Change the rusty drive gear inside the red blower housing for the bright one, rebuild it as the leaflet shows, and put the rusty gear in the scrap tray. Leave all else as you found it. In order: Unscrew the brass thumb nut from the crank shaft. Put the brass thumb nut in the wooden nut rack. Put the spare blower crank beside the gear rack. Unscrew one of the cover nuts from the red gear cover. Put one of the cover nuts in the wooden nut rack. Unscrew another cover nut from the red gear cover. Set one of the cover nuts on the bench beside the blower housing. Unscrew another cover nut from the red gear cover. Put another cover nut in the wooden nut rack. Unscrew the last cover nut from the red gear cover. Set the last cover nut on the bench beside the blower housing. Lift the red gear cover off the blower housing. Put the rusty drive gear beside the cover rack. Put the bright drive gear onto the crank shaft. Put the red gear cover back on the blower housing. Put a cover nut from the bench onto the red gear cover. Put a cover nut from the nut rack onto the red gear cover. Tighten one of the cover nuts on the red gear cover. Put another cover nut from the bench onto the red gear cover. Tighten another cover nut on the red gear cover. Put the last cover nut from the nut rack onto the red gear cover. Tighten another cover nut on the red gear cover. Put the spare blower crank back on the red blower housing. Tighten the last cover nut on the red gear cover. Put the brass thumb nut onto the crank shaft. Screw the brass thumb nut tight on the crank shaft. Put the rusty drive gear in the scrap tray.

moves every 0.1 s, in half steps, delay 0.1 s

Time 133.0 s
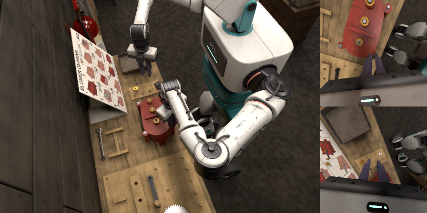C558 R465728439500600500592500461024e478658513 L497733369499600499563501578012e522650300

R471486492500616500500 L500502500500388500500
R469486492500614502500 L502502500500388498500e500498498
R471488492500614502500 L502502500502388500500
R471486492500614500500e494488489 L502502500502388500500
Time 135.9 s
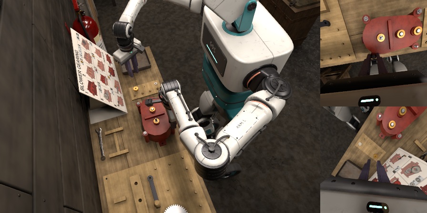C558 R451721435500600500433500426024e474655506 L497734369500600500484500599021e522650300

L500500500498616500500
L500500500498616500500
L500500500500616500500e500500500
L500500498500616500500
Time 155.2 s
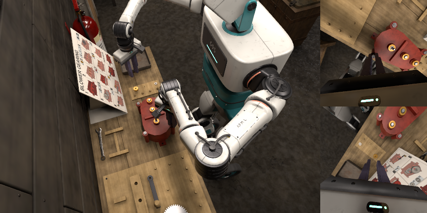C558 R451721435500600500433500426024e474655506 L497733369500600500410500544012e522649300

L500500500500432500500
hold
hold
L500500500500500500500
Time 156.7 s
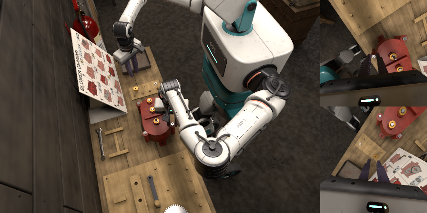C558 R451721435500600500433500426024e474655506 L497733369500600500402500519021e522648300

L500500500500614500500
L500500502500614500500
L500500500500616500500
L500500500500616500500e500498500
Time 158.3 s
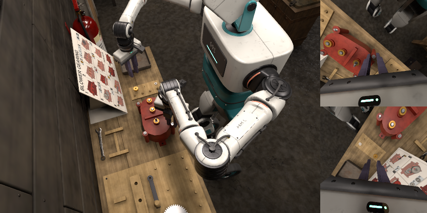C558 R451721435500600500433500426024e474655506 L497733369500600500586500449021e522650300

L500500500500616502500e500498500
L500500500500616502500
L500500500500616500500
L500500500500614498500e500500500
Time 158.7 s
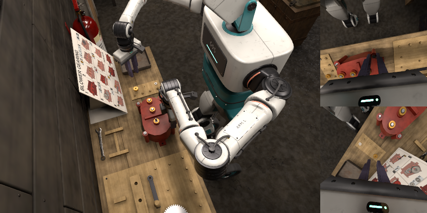C558 R451721435500600500433500426024e474655506 L497733369500600500516500401021e522650300

L500500500500606500500
L500500500500566500500
L500500500500524500500
L500500500
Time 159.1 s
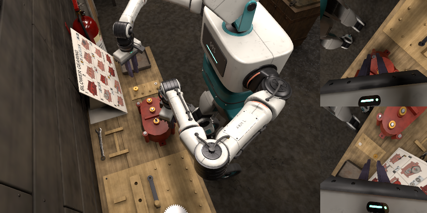C558 R451721435500600500433500426024e474655506 L497733369500600500456500410021e522651300

hold
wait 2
L500500500500500500479
hold
hold
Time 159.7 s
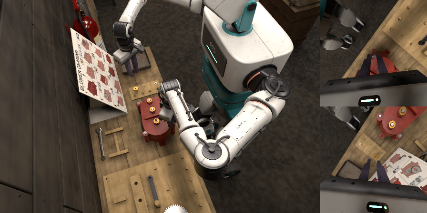C558 R451721435500600500433500426024e474655506 L497733369500600500455500411017e522651300

hold
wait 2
L500500500502474500500
L500500502502428500500e502494498
L500500502500396500500
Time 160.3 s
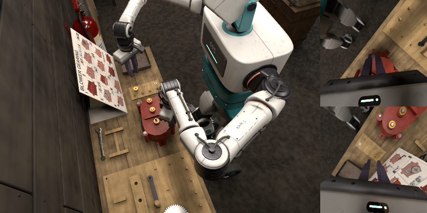C558 R451721435500600500433500426024e474655506 L497733369500600500462500407012e522651300

L500500502500386500500
L500498502500384500500
L500498502500384500500e500496498
L500498502500386500500
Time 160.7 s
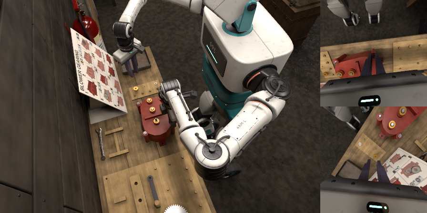C558 R451721435500600500433500426024e474655506 L497733369500600500543500410012e522650300

L500498502500386500500
L500498502502384500500e502496498
L500498502502384500500
L500498502500386500500
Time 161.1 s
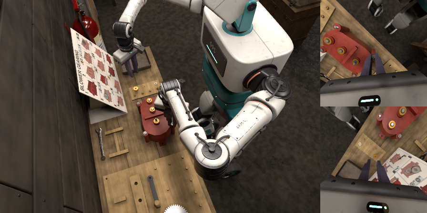C558 R451721435500600500433500426024e474655506 L497733369500600500597500475012e522650300

L500498502500386500500e500496500
L500498502500386500500
L500498502500384500500
L500498502500384500500e500498498
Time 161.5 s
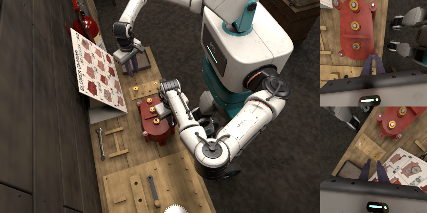C558 R451721435500600500433500426024e474655506 L497733369500600500582500557012e522649300

L500498502502386500500
L500498502502386500500e502494500
L500498502500384500500
L500498502500384500500
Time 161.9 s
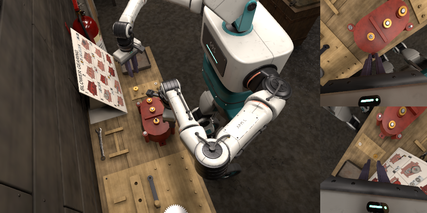C558 R451721435500600500433500426024e474655506 L497733369500600500509500600012e522649300

L500498502502386500500e502498498
L500498502502386500500
L500498502500384500500
L500498502500384500500e500496500
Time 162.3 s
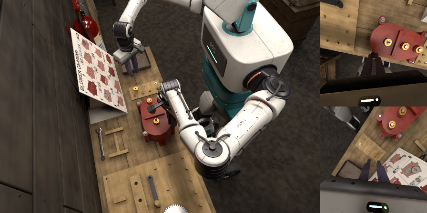C558 R451721435500600500433500426024e474655506 L497732369500600500429500571012e522648300

L500498502502386500500
L500498502500412500500
L500498502500456500500
hold
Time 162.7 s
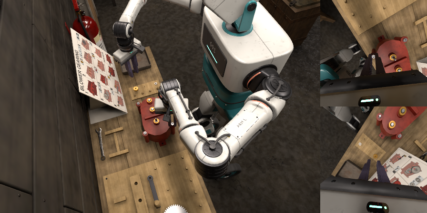C558 R451721435500600500433500426024e474655506 L497732369500600500400500499012e522648301

hold
L500498502502502500514
L500498502502502500509
hold
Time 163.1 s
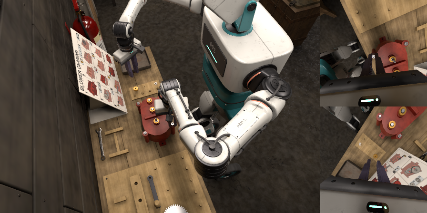C558 R451721435500600500433500426024e474655506 L497732369500600500400500494012e522648300

hold
hold
L500502498
L500502498500508500500
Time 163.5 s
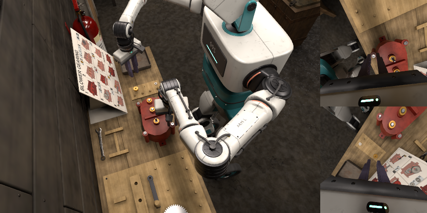C558 R451721435500600500433500426024e474655506 L497732369500600500400500494021e522648300

L500500498500548500500e500494502
L500500500500592500500
L500500500500612500500
L500500500500614500500
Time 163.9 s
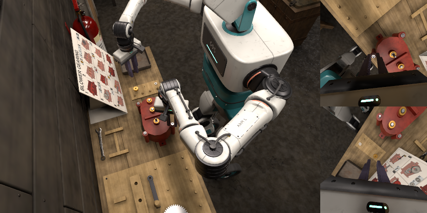C558 R451721435500600500433500426024e474655506 L497732369500600500404500530021e522648300

L500500500500614500500e500498500
L500500500500616500500
L500500500500616500500
L500500500500614500500e500502498
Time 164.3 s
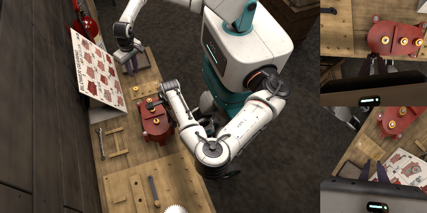C558 R451721435500600500433500426024e474655506 L497732369500600500461500592021e522649300

L500500500500614500500
L502500500500616502500e500496502
L502500500500616502500
L500500500500614500500
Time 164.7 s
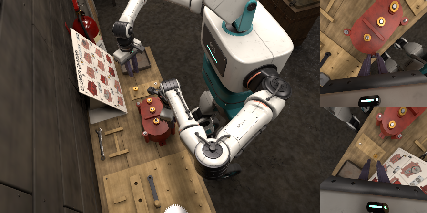C558 R451721435500600500433500426024e474655506 L497732369500600500546500589021e522649300

L498500500500614500500
L498500500500616500500e500498500
L500500500500616500500
L500500500500614502500
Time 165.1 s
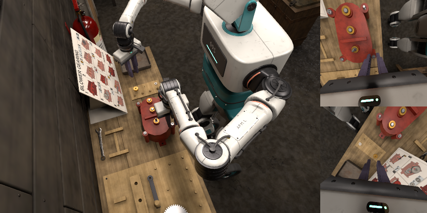C558 R451721435500600500433500426024e474655506 L497732369500600501597500522021e522649300

L500500500500614502500
L500500498500616500500e500498500
L500500500500616500500
L500500500500614500500
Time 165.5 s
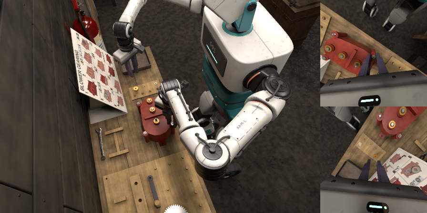C558 R451721435500600500433500426024e474655506 L497732369500600500580500440021e522650300

L500500500500614500500e500500500
L500500500500616500500
L500500500500616500500
L500500500502606500500e502498498
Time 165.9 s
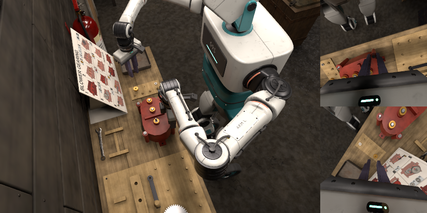C558 R451721435500600500433500426024e474655506 L497732369500600500505500400021e522650300

L500500500502566500500
L500500500500524500500
hold
hold
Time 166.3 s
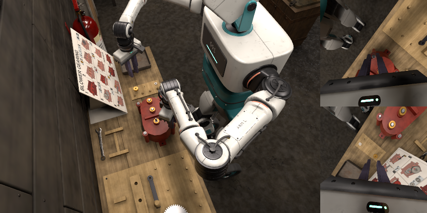C558 R451721435500600500433500426024e474655506 L497732369500600500455500411021e522650300

L500500500500498500479
hold
hold
hold
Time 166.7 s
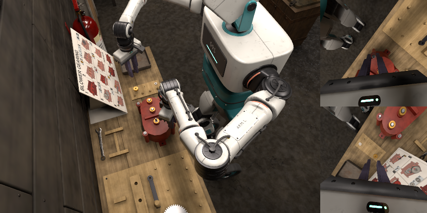C558 R451721435500600500433500426024e474655506 L497732369500600500455500410021e522650300

hold
hold
L500500500500492500500
L500500500500454500500
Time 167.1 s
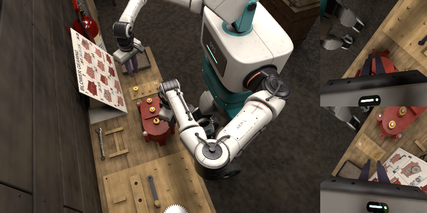C558 R451721435500600500433500426024e474655506 L497732369500600500456500410012e522650300

L500500502500412500500
L500498502500392500500
L500498502500388500500e500494500
L500498502500386500500
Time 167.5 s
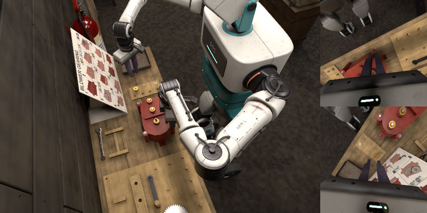C558 R451721435500600500433500426024e474655506 L497732369500600500510500400012e522651300

L500498502500386500500
L500498502500388500500e500496500
L500498502500388500500
L500498502500388500500
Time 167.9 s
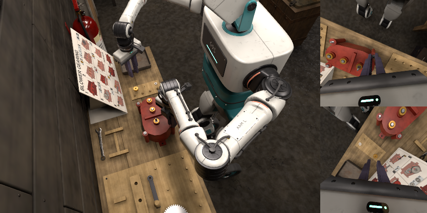C558 R451721435500600500433500426024e474655506 L497732369500600500582500442012e522650300

L500498502500388500500e500496502
L500498502500388500500
L500498502500386500500
L500498502500386500500e500494500
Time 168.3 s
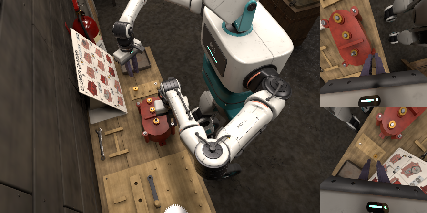C558 R451721435500600500433500426024e474655506 L497732369500600500597500523012e522649300

L500498502500388500500
L500498502500388500500
L500498502500388500500
L500498502500388500500e500494500
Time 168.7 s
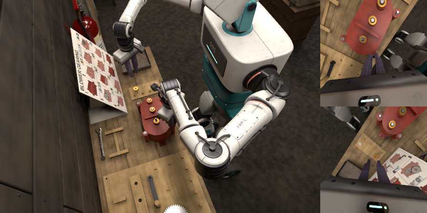C558 R451721435500600500433500426024e474655506 L497732369500600500546500589012e522649300

L500498502500386500500
L500498502502386500500
L500498502502388500500e502494498
L500496502500388500500
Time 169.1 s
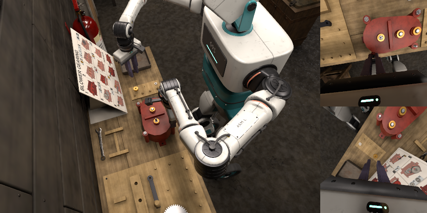C558 R451721435500600500433500426024e474655506 L497732369500600500463500593012e522649300

L500498500500388500500
L500500500500388500500
L500500500500394500500e502492498
L500500500500434500500
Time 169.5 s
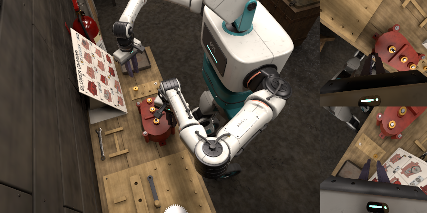C558 R451721435500600500433500426024e474655506 L497732369500600500406500534012e522648300

L500500500500478500500
hold
hold
R505502474 L502480498500504500500
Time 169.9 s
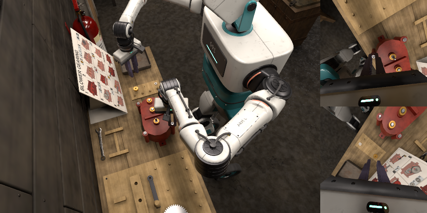C558 R451721435500600500433500426024e474655506 L497732369500600500400500505012e522647301

R509506443 L504462491500516500500
R514508415 L512474470500548500500
R517508397 L519502451500582500500
R517510389500500502500 L525524442500598500500
